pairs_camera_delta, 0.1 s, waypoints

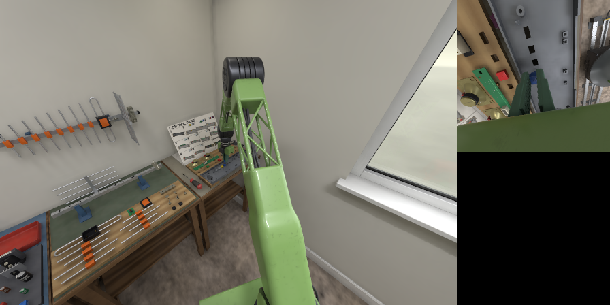R -22 64 1095, 0 83 56, 71 39 -58, 13. Base. Camera 701, 0 -83 -56

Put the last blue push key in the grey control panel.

position x=+10 y=+8 z=+10 rotation rx=+0.6 ry=+0.0 rz=+0.1 grip=-4 | base forward=+0 left=+0 turn_left=+0.0
